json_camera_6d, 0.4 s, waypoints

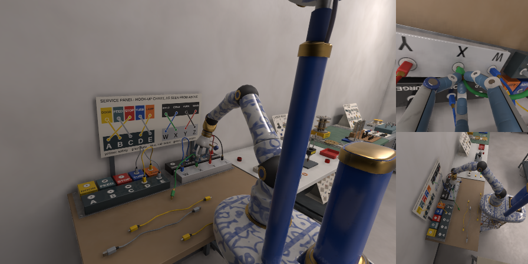R -3 160 1217, -32 93 19, -89 -23 -39, 6, tips 0 -9 146, 11 6 147, -9 5 147. Base. Camera 611, 6 -95 -30
{"arm": {"position": [-0.003, 0.160, 1.217], "rotation": [0.320, 0.295, -0.900, -0.891, -0.228, -0.392], "gripper": 0.006, "thumb": [0.000, -0.009, 0.146], "index": [0.011, 0.006, 0.147], "middle": [-0.009, 0.005, 0.147]}, "base": [0.000, 0.000, 0.000]}

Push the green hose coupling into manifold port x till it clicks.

{"arm": {"position": [-0.002, 0.168, 1.220], "rotation": [0.321, 0.295, -0.900, -0.891, -0.227, -0.392], "gripper": 0.000, "thumb": [0.000, -0.002, 0.143], "index": [-0.001, -0.001, 0.141], "middle": [0.001, -0.001, 0.141]}, "base": [0.000, 0.000, 0.000]}
